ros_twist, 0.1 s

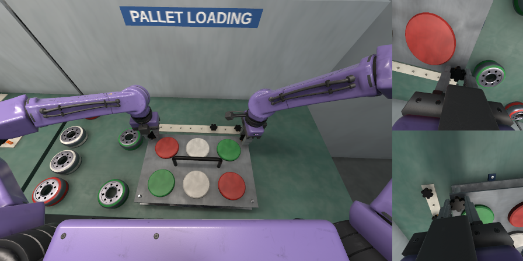R 433 -198 104, 0 0 -100, -100 -4 0, 34. L 448 185 102, 0 0 -100, -7 100 0, 34. Base. Head 0 57. Camera 120 1 647, 54 0 -84, 0 -100 0

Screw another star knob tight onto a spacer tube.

right_twist: {linear: {x: 0.001, y: 0.000, z: -0.012}, angular: {x: 0.00, y: 0.00, z: -0.88}}
right_gripper: {position: 0.021}
left_twist: {linear: {x: 0.010, y: -0.001, z: -0.001}, angular: {x: 0.00, y: 0.02, z: -0.89}}
left_gripper: {position: 0.021}
cmd_vel: {linear: {x: 0.000, y: 0.000}, angular: {z: 0.00}}
head: {pan: 0.00, tilt: 0.00}
